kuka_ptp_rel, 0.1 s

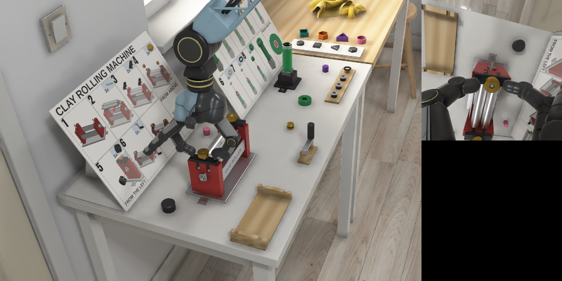R joints 6 49 -6 88 15 41 -6, 813 -110 123, 6 9 -99, 96 -27 3, 38, tips 0 -32 158, 30 125 157, 0 29 160, -30 123 159. Torso joints 529. Base. Camera 706 915 917, 7 -80 -59, -100 -1 -9

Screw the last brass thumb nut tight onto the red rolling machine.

PTP_REL {A1 1.54, A2 0.45, A3 2.45, A4 -1.12, A5 -3.24, A6 1.58, A7 -8.45}
GRIP(38.5)
